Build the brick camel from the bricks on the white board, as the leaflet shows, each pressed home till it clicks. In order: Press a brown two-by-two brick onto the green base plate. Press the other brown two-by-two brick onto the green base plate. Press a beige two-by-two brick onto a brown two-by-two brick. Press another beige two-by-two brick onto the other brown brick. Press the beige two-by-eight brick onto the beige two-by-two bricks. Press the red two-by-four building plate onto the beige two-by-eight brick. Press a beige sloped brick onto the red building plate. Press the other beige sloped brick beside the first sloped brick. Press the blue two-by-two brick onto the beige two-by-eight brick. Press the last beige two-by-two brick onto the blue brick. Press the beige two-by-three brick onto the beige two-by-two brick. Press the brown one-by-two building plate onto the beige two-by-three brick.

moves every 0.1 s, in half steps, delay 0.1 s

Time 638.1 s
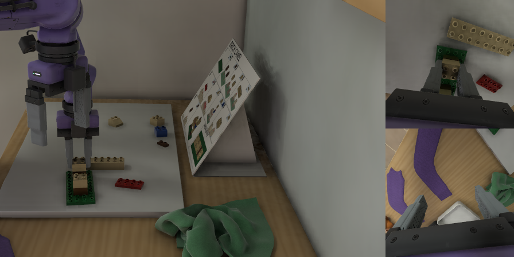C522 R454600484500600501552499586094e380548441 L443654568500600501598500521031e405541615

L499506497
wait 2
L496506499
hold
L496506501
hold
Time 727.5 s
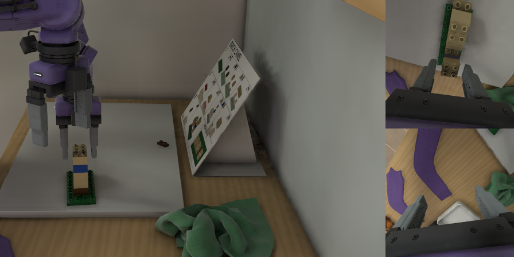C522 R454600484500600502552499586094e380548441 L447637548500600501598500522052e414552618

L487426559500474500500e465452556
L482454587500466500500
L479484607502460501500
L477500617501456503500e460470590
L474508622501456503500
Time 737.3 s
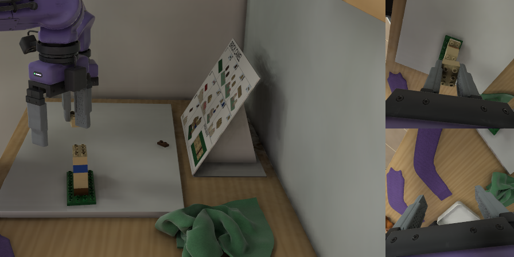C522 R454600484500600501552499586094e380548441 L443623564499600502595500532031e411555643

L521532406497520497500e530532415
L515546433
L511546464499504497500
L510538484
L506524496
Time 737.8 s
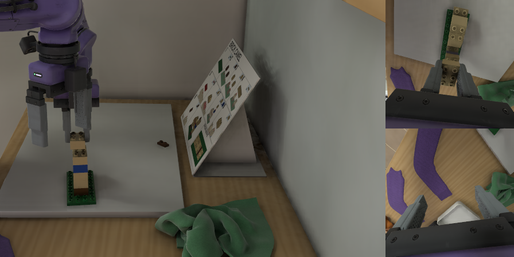C522 R454600484500600502552499586094e380548441 L446630549500600501598500520031e417561627

hold
hold
hold
hold
L502504501
L504508501
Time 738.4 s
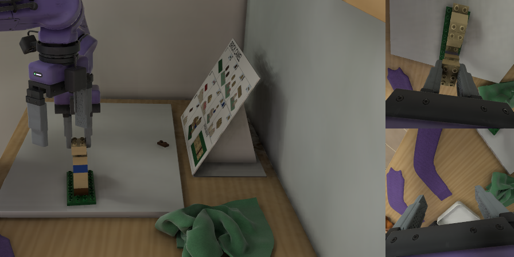C522 R454600484500600501552499586094e380548441 L447632548500600501598500521031e418562626

L504510501
L502510501
hold
hold
hold
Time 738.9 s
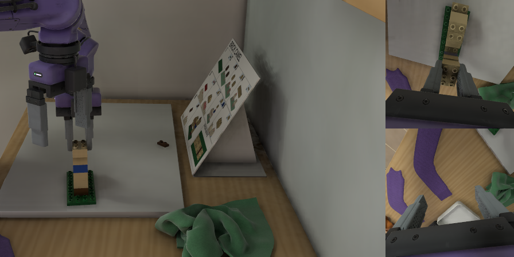C522 R454600484500600501552499586094e380548441 L447634548500600501598500521031e418563626

hold
L500502500
L499506502
L499510502
L499510502
L499512502
L499516502
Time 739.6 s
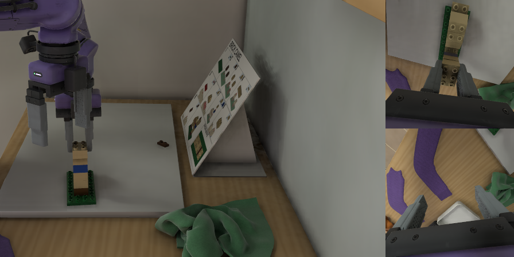C522 R454600484500600501552499586094e380548441 L447635549501600501598499521031e418563626

L499518502
L499522502
L499520502
L499522502e506516500
L499524502
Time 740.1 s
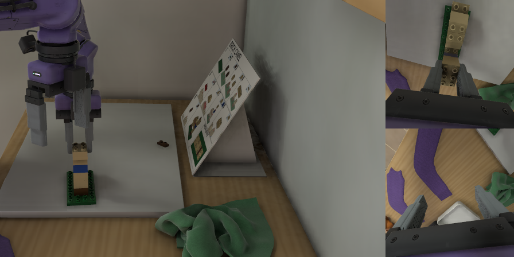C522 R454600484500600501552499586094e380548441 L447635549501600501598499521031e419563626

hold
hold
hold
L504502499500500500500
hold
hold
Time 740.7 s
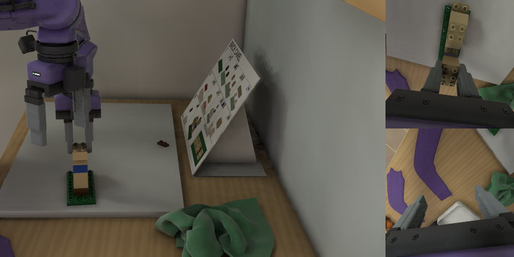C522 R454600484500600501552499586094e380548441 L447635549501600501598499521031e419564626

L502502501
L500500500500500500500
hold
hold
hold
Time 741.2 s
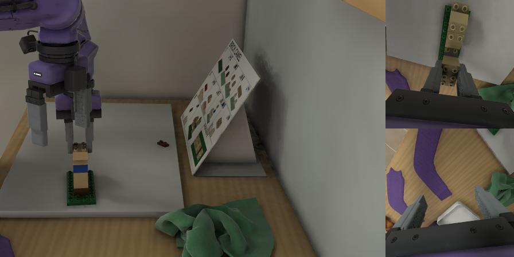C522 R454600484500600501552499586094e380548441 L447635549500600501598499521031e419564626

L500500500500500500521
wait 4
L500500500
hold
hold
L499504502
hold
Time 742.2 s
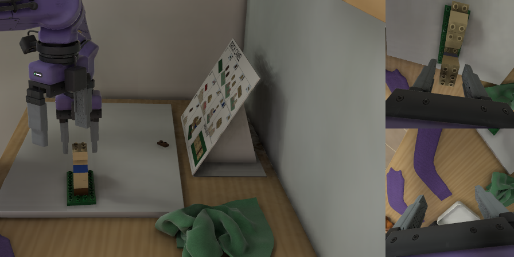C522 R454600484500600501552499586094e380548441 L447635548500600501598499521052e419564626

L499486502
L501462503
L506432508500504500500
L513416517500510500500e486470514
L525428543502518501500
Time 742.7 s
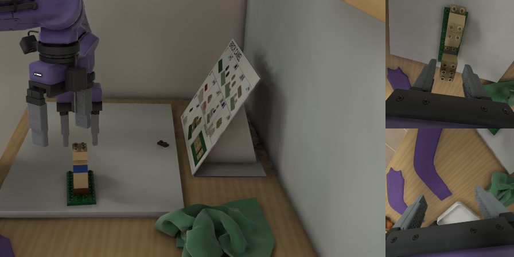C522 R454600484500600502552499586094e380548441 L448630549500600501598499520052e418562626

L539456569502524501500
L549486588500530500500e496520564
L556508599500532500500
L556518600500532500500
L555522602502532501503
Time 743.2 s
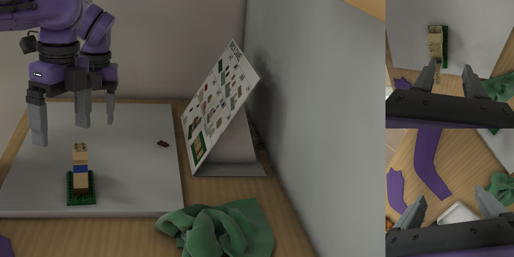C522 R454600484500600502552499586094e380549441 L456623563501600501600499502052e416561636

L553524602502532501500e494540564
L553526602500532500500
L555526602500532500500
L557526603500532500503
L559522602500532500495e490538541
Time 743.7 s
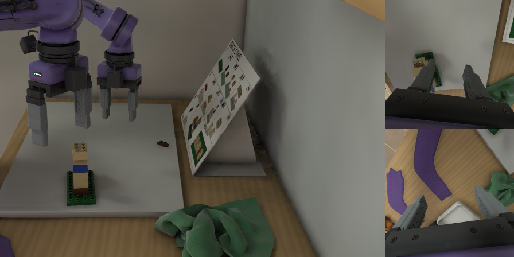C522 R454600484500600502552499586094e380548441 L467628583500600500598500481055e415569648

L557522601500534500494
L557520601501532498500
L554522604503532499500
L554524604503532499500e491534526
L554524604500532500500
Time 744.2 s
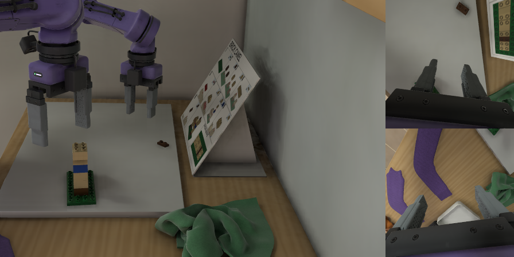C522 R454600484500600502552499586094e380548441 L478632603500600501591500459049e413575655

L555528602500532500500
L553534595500532500500
L547550583501532498500
L537570564501532498500e504546499
L524580540501526498500
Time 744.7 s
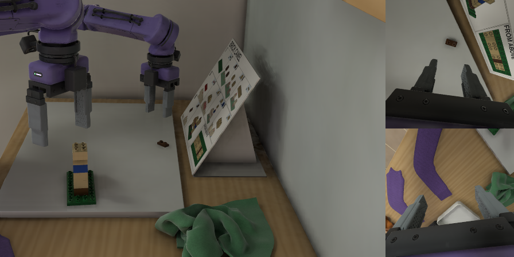C522 R454600484500600501552499586094e380548441 L488639622500600500580500440049e413582658

L512578521501518498500
L504562508
L502542501
L501522498
hold
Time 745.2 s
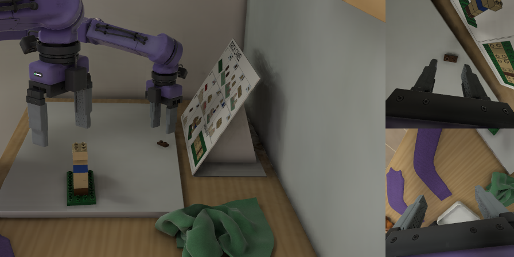C522 R454600484500600501552499586094e380548441 L490651626501600500574500433049e413589657

hold
hold
hold
L501508503
L503516503
L505526504
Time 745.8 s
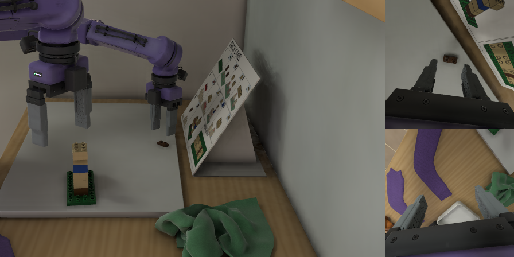C522 R454600484500600501552499586094e380548441 L490653626501600501574500433049e413589657

L503534503500502500500
L501538503
L500538500e501524496
L500532500
L502524501
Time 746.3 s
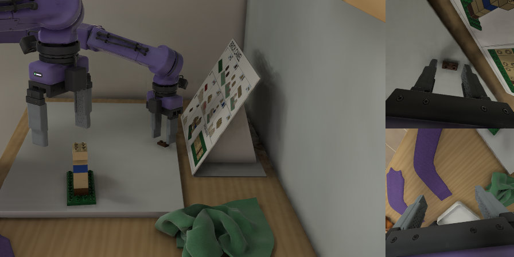C522 R454600484500600501552499586094e380548441 L491659626501600501573500432049e414592656

hold
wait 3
L498500499500500500460
L500500500500500500460
L500500500500500500460
hold
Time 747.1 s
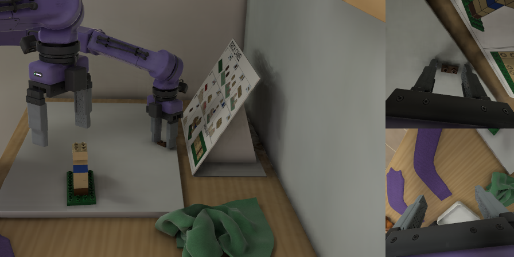C522 R454600484500600501552499586094e380549441 L491662626501600500573500432049e414594655

hold
L499500502500500500470
hold
hold
hold
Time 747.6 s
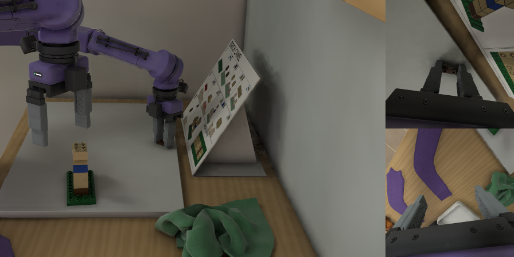C522 R454600484500600501552499586094e380549441 L491662626501600500573499432031e414594655

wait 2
L498492499
L499482497
L501464498
L501444498500498500500
L501418498500492500500
L499400497500484500500e501456504
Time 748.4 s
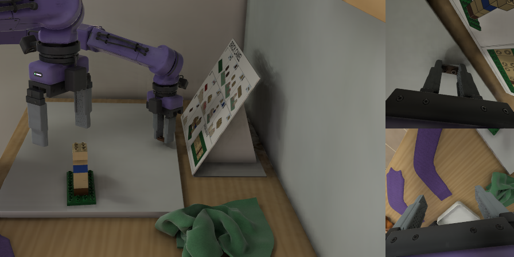C522 R454600484500600501552499586094e380549441 L491657626501600500573499432031e414592656

L501384498500476500500
L500378500499472502500
L500376500501470503500
L496380494501470503500e497444490
L484394473500470500500
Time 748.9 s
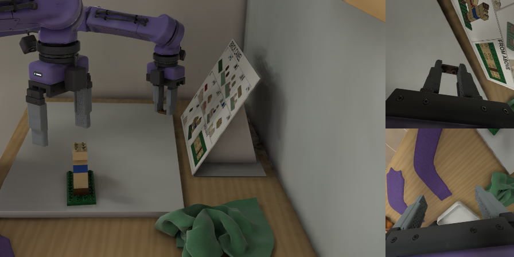C522 R454600484500600501552499586094e380548441 L491636626501600500583499444031e413582657

L469414449500470500500
L455442424500470500500
L444466408499468502500
L437488397499468502500e498476495
L434498392499470502500
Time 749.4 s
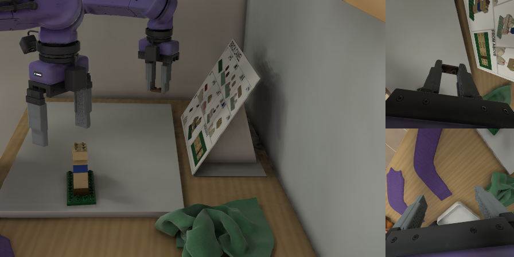C522 R454600484500600501552499586094e380548441 L485620616501600501592499462031e412572656

L434504392499470502500
L434502394500470500500
L435500396500470500500e505476474
L435498396500470500500
L438498395499470502500
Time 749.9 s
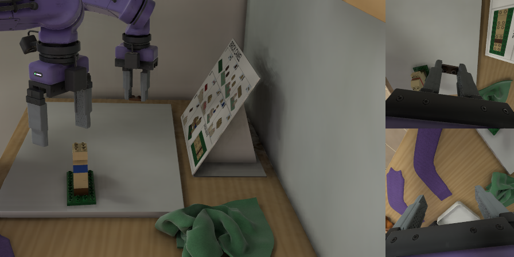C522 R454600484500600501552499586094e380548441 L473620595501600501598499482031e412567653

L440498394499470502500
L438498393499470502500e510472448
L436498392498470499500
L432500393498470499500
L434500394498470499500e508474437
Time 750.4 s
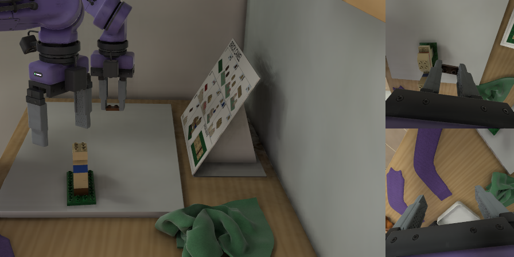C522 R454600484500600501552499586094e380548441 L461620574500600502600500502031e414562643

L436510394499474502500
L441518398500478500500
L454538420
L467550444e512516460
L482550468
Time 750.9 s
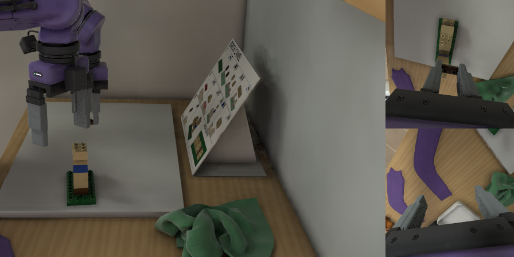C522 R454600484500600501552499586094e380548441 L449622554500600502598499519031e416557630

L490540486
hold
L498512499
hold
hold
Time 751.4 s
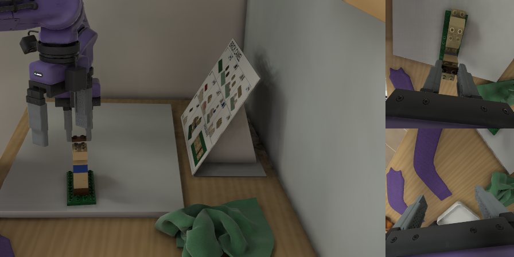C522 R454600484500600501552499586094e380548441 L447629550500600501598499520031e417561627

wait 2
L499500502
L501502504
hold
L501504504
hold
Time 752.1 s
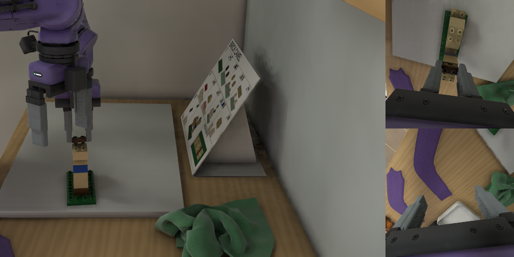C522 R454600484500600502552499586094e380548441 L447630550500600501598499520031e417561628

hold
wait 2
L500502500
L500504500
L501508498
L501510498
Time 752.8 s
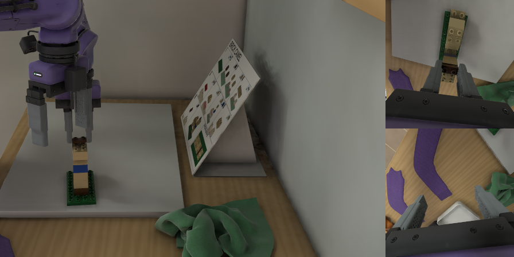C522 R454600484500600501552499586094e380548441 L447630551500600501598499520031e418561628

L500510500
L501510503
L501512503
L499514502
L499512502
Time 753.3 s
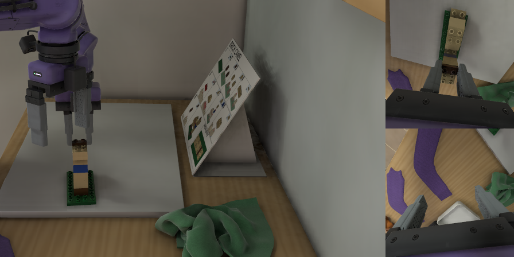C522 R454600484500600501552499586094e380548441 L447632550500600501598499520031e418562628

L499514502
hold
L501514503
hold
hold
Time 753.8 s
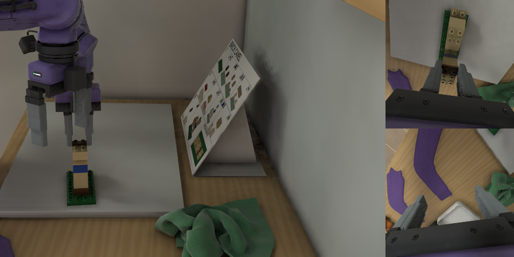C522 R454600484500600501552499586094e380548441 L447632550500600501598499520032e418562628

L502500501500500500500
hold
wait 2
L500500500
hold
hold
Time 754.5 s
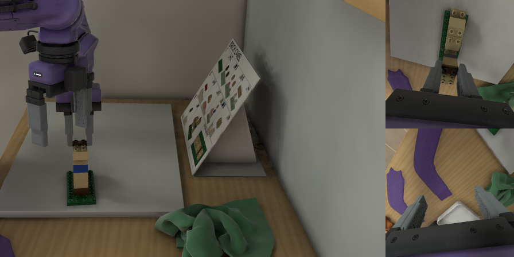C522 R454600484500600502552499586094e380548441 L447632550500600501598500520031e418562628

hold
L500500500500500500521
hold
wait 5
L500494500
L499476502
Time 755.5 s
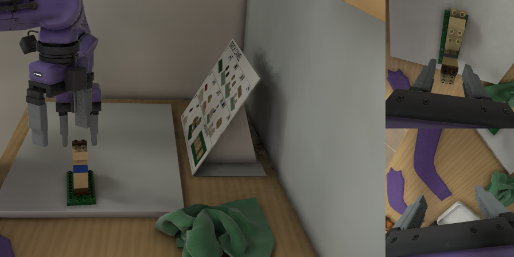C522 R454600484500600501552499586094e380548441 L447632550500600501598499520052e418562628

L499452502500500500504
L499426504
L499408510500500500509e482462508
L497410533
L493422561500500500509
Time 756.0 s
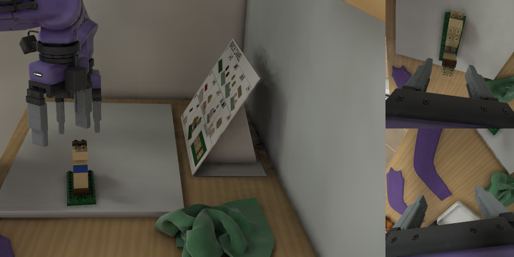C522 R454600484500600502552499586094e380548441 L447623551500600501598499520066e416557628

L489448590
L487470608502500501509e468490595
L486486616
L487494621501500503509
L491494622
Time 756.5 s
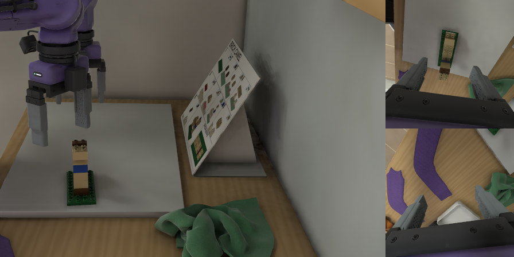C522 R454600484500600502552499586094e380548441 L445612567501600501598499520084e410552643

L491494622e450516599
L489494621
L489494621
L487494621
L488494617e440528580
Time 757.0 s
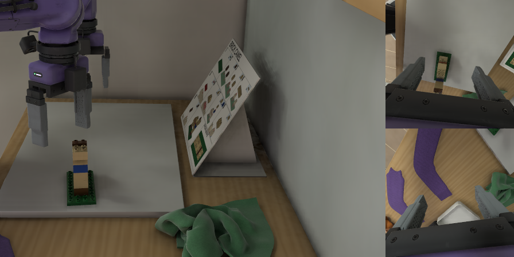C522 R454600484500600502552499586094e380549441 L443610590500600500598500520093e400555662

L488496604
L489498590
L491500567
L493500549
hold
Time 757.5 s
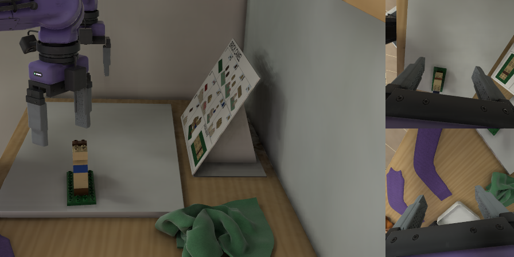C522 R454600484500600501552499586094e380548441 L441609609500600500598500520093e389560675

hold
hold
L499500502
hold
hold
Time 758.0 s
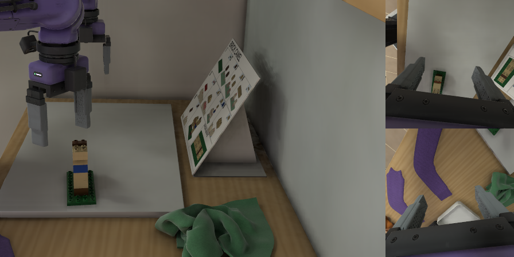C522 R454600484500600501552499586094e380548441 L440609613500600501598500520093e387561677

hold
hold
hold
hold
hold
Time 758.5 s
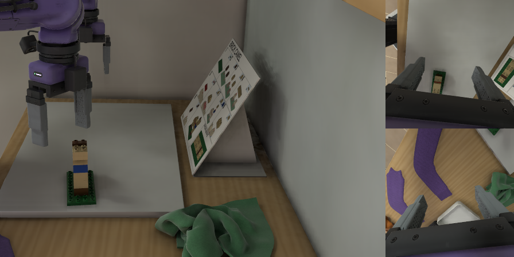C522 R454600484500600501552499586094e380548441 L440609613500600501598500520093e387561677

hold
hold
hold
hold
hold
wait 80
done
